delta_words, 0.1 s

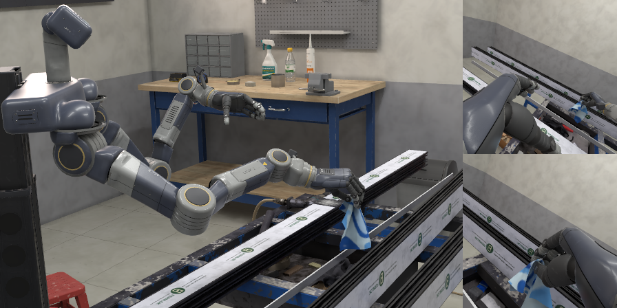R 301 567 1747, 53 84 13, 84 -51 -17, 0, tips 17 47 121, 23 56 125, 4 53 123, -12 52 122, -27 54 109. L 23 393 2102, 31 50 -81, -95 18 -25, 96, tips 15 12 123, 21 -106 124, 4 -106 125, -13 -107 122, -28 -104 102. Camera 1520, -1 24 97, 100 4 0

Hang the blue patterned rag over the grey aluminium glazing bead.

R right 7 down 28 near 6 tipaway 0t502521488i497484493m500496498r500500500l500501500 L right 0 tipaway 0
